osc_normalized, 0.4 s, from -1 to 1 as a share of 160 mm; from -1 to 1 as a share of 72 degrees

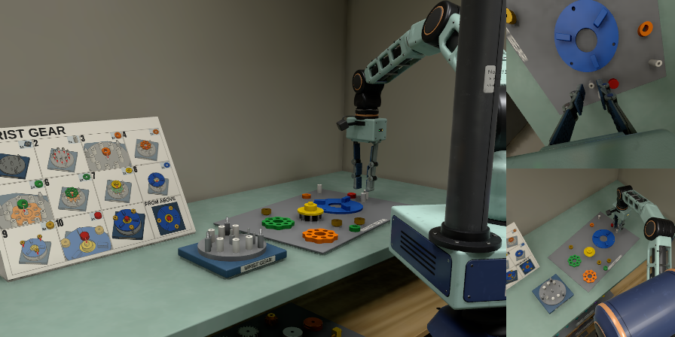R 677 8 66, -1 0 -100, 83 56 0, 30. Base. Camera -691 492 386, 97 -12 -19, -12 -99 0

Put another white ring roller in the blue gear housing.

[0.010, -0.007, -0.137, 0.000, 0.000, 0.000, 0.57, 0.000, 0.000, 0.000]
